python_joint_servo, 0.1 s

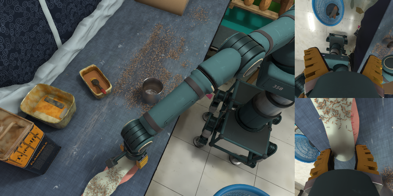R joints 25 69 -17 38 -2 60 -11, 663 -517 47, 5 -2 -100, -31 -95 0, 50. L joints -44 30 -2 85 -14 79 46, 456 -91 429, 0 0 -100, 0 -100 0, 87. Torso joints 210. Camera 808 -454 747, -46 -15 -87, -43 90 8
right.servo_j([0.433, 1.212, -0.291, 0.664, -0.028, 1.053, -0.189])
right.gripper.move(0.050)
left.servo_j([-0.763, 0.519, -0.042, 1.492, -0.244, 1.373, 0.802])
left.gripper.move(0.087)
torso.move(0.210)

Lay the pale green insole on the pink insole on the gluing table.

right.gripper.move(0.041)
